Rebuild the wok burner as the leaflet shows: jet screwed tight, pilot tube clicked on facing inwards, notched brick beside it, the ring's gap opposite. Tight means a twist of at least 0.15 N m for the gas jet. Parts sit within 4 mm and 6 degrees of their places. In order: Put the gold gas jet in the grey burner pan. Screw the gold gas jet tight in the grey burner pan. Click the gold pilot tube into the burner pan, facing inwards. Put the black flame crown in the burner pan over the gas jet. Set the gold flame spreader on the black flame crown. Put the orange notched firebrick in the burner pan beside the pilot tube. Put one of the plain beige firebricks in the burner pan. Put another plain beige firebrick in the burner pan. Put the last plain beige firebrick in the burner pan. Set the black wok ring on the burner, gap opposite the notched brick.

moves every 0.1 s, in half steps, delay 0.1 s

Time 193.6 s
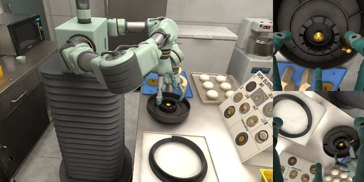C532 R525603418500600500508500600142t500418647i571541647m429541647e491553358 L551644478501600500418501443107t500561647i554469647m446469647e538564545

L475500649500468502500t500501500i499500500m502501500
L472510662500466502500t500496500i493504501m507504501
L468514664500466502500t500498500i494503500m506503500
L468516662500466500500t500491500i491505500m510506500
L468516662500466500500t500491499i491505499m509506499
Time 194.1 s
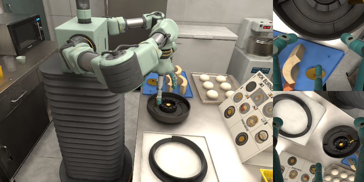C532 R526603419500600500508500600142t500418647i571541647m429541647e491553358 L546646510500600500433500426090t500555647i545474647m456474647e531564576

L470516664500466500500t500492500i490506500m510506500
L468516664500466502500t500494500i490506500m510506500
L470516664500466502500t500489500i489506500m511506500
L470516662502466500500t500488500i489506500m511506500
L471514654502468500500t500488500i489506500m511506500
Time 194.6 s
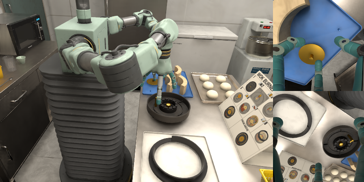C532 R526603419500600500508500600142t500418647i571541647m429541647e491553358 L540650544500600499453499412055t500539647i530483647m471483647e511567605

L477508609502476500500t500487500i490506500m509505500
L486504558t500488500i495503500m505503500
L496500517t500494500i496502500m503502500
Lt500498499i497502499m503502499
Lt500495498i492505497m507504497
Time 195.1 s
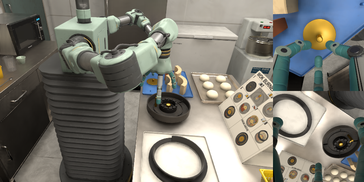C532 R526603419500600500508500600142t500418647i571541647m429541647e491553358 L537651558500600500463500407032t500525647i520488647m480488647e501568614

L498496498t500498500i499500500m501500500
Li502499501m498499501
hold
Li502499500
L498496500
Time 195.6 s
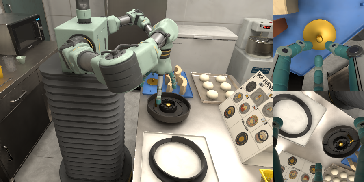C532 R526603419500600500508500600142t500418647i571541647m429541647e491553358 L537651558500600500463500407030t500523647i520489646m480489647e501568614

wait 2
L496530496
L495560494500498500500
L493584495
L496578496
L496554498
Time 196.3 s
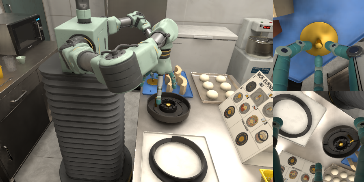C532 R526603419500600500508500600142t500418647i571541647m429541647e491553358 L537661558500600500464500407030t500523647i520488646m480489647e503572613

L498528500t500495500i497502500m504502500
L498508500i496502500m505502500
Lt500495500i496502500m505503500
Lt500495500i496502500m505503500
Lt500495500i496502500m505503500
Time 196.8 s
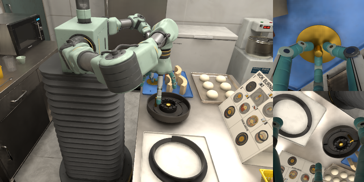C532 R526603419500600500508500600142t500418647i571541647m429541647e491553358 L537666557500600500464500407019t500517647i516491646m485491647e504576611

Lt500495500i496502500m505503500
Lt500495500i496503500m505503500
Lt500499499i496503500m501501499
Lt500500499i496503500
Lt500495498i497502498m506504497
Lt500491497i493504496m511506495
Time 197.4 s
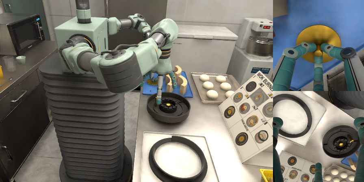C532 R526603419500600500508500600142t500418647i571541647m429541647e491553358 L537666558500600500464500407011t500513647i511494647m488494647e504576611

Lt500489496i491505494m513507494
hold
L500498498t500491496
hold
hold
L498498500
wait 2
L500460496
L501426488500502500500
L506406455500506500500i490506494m512509493
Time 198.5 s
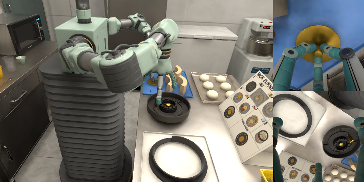C532 R526603419500600500508500600142t500418647i571541647m429541647e491553358 L537662557500600500464500407009t500512647i511494646m489493647e503574612

L510414419500512500500t500490495i488506493m513510492
L517432384500518500500t500489494i487507492m514510491
L521444365500520500500t500488494m515510491
L522450357500520500500i487507492e595470388
L523454353500520500500
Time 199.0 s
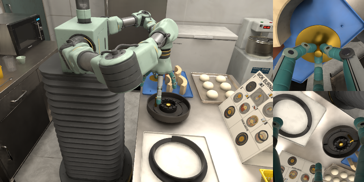C532 R526603419500600500508500600142t500418647i571541647m429541647e491553358 L541648535500600500453500412009t500512647i511493646m489493647e518567598

L521460353500520500500
L521466353500520500500
L521474353500520500500
L521482351498522498500
L521488351498522498500
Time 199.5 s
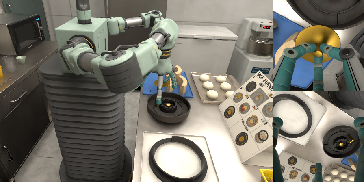C532 R526603418500600500508500600142t500418647i571541647m429541647e491553358 L546642504500600501441500419009t500512647i511493646m489493647e533563570

L523492351498522498500
L523494351500520500500
L520496359500520500500
L512496400
L505496447
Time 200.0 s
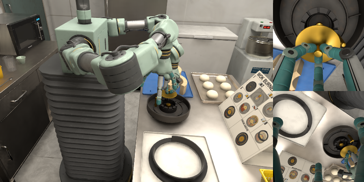C532 R526603418500600500508500600142t500418647i571541647m429541647e491553358 L551642474499600501430500429009t500512647i511493646m489494647e538564541

L501496488498502498500
hold
hold
hold
hold
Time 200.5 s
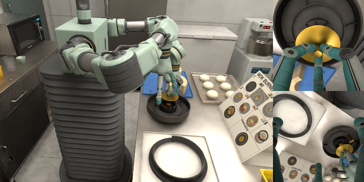C532 R526603419500600500508500600142t500418647i571541647m429541647e491553358 L551642473500600500429500429009t500512647i511493646m489494647e538564540

L498530500
L498558502
L497568506
L498548504
L498526504
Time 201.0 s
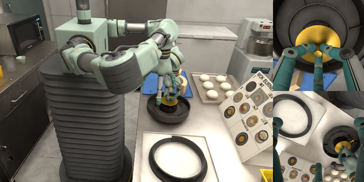C532 R526603418500600500508500600142t500418647i571541647m429541647e491553358 L551651473500600500429500429009t500512647i511493646m489494647e539570539

L498516502
L496508502
hold
hold
hold
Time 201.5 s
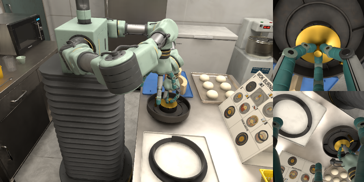C532 R526603418500600500508500600142t500418647i571541647m429541647e491553358 L551654473500600500429500429009t500511647i511493646m489494647e539572539

L498496502
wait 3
L498498502t500491495i488506493m513508492
L498500502t500496498i495503497m506504497
Lt500501500i501500500m499500500
L498494502t500502500i502499500m498499500
L498460504500498500500t500503500i502498500m497498500
L499426512500492500500t500500499i500500499m500500499
L504416544500466500500t500503500i502499500m498499500
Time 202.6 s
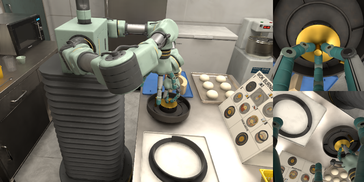C532 R526603418500600500508500600142t500418647i571541647m429541647e491553358 L551649473500600500430500429015t500515647i514492646m486492647e539569539

L510434583500436500500t500504500i504498500m496498500
L516466623500404500500t500509500i508496501m492496500
L521486649500386500500t500503500i502499501m497498500
L522496659500378500500t500506500i504498500m495497500
L520500663500376500500
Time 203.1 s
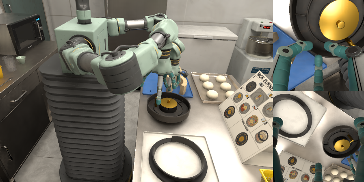C532 R526603418500600500508500600142t500418647i571541647m429541647e491553358 L554641493500600500477500403027t500521647i519489647m481489647e537564556

L520498661500374500500t500504500i504498500
L520498661500374500500t500502500i503498500m498499500
L522498661500374500500t500502500i503498500m498499500
L522500661502374500500t500502500m498499500
L522500661502374500500t500502500
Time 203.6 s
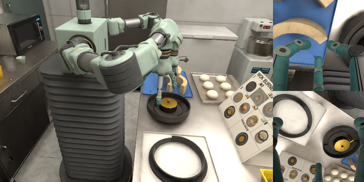C532 R526603418500600500508500600142t500418647i571541647m429541647e491553358 L560641530500600499569499428038t500527647i523487647m477487647e524568590

L522500661502374500500t500502500i502499500m498499500
L522498661500374500500m498499499
L520500659500374500500t500502500i502499500m498499499
L522498659500374500500
L522498659502374500500t500502500i502499500m498499500
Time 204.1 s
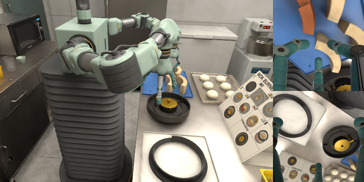C532 R526603419500600500508500600142t500418647i571541647m429541647e491553358 L565642563500600499599500511043t500530647i525485647m475486646e510572607

L522498659502374500500
L521498651502382500500
L513498607500416500500
L506498558
L500498516502486500500
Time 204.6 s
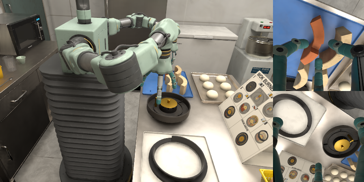C532 R526603419500600500508500600142t500418647i571541647m429541647e491553358 L569642590500600499567501574046t500531647i527485647m474485646e502574613

hold
hold
hold
hold
L498526496
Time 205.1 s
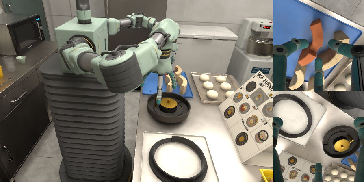C532 R526603419500600500508500600142t500418647i571541647m429541647e491553358 L569642590500600500566500575046t500531647i527485647m473485646e502574613

L495556492498502498500
L495576492
L498570496
L498546498
L498524498t500495500i496502500m503502500
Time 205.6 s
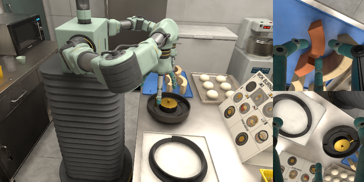C532 R526603419500600500508500600142t500418647i571541647m429541647e491553358 L569655590500600499566500575046t500531647i527485647m473485646e503580612

Lt500487500i489506500m510506500
Lt500487500i489506500m510506500
Lt500494500i490506500m510506500
Lt500494497i493505496m505502497
Lt500484491i481512488m516509490
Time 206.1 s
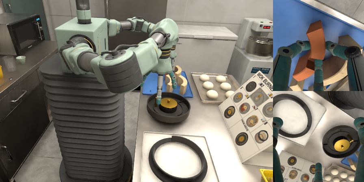C532 R526603419500600500508500600142t500418647i571541647m429541647e491553358 L569656590500600499566500575028t500522648i519488648m482490647e503580612

Lt500474486i471518479m526515481
Lt500473485i470520477m528516480
Lt500479489i478518485m521513487
Lt500481490i482518487m518511489
Lt500481491
hold
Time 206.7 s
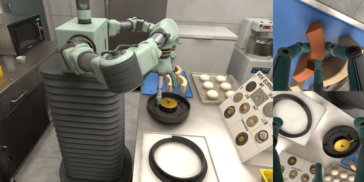C532 R526603419500600500508500600142t500418647i571541647m429541647e491553358 L569656590500600499566500575024t500521646i516487646m484490645e503581612

hold
Li483519487
hold
L498492498
Lt500481490i483520487
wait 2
L496464496500502500500t500480490i483520487m516511490
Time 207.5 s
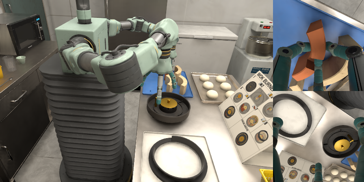C532 R526603419500600500508500600142t500418647i571541647m429541647e491553358 L569656590500600500566500575024t500521646i517488646m484490645e503580612

L493436489500508500500
L487412467500528500500
L476406442500552500500t500478489i482521486m517512489
L470408425500570500500t500476487i479523483m520514486
L468410417500578500500t500473485i476524480m523515484
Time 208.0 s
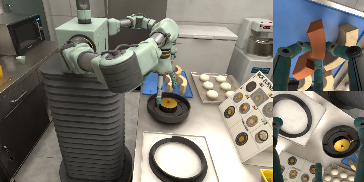C532 R526603419500600500508500600142t500418647i571541647m429541647e491553358 L566641582501600500582499557024t500521646i517488646m485491645e502573613

L467416415500580500500t500472484i475525478m524516483
L465418413500580502500m523516483
L465426409498580502500
L464432405498580502500
L462444403498580500500
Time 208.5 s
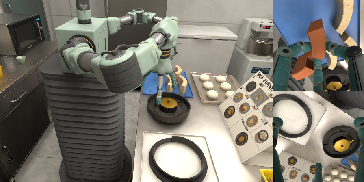C532 R526603419500600500508500600142t500418647i571541647m429541647e491553358 L560626564501600500600499503024t500521646i517489646m485491645e505565610

L462454399500580500500
L459468396500580500500t500473484m522516484e540468458
L459478392500580502500
L457486390500580502500
L457492388500580502500
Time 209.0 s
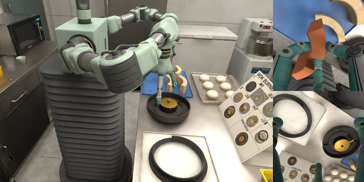C532 R526603419500600500508500600142t500418647i571541647m429541647e491553358 L552620543500600500585500447024t500521646i517489646m485491645e513559602

L456494386500580500500t500473485m521516485
L456496386500578500500
L456496386498578500500
L457496388500578502500i476526478m520516485
L457498388500580502500
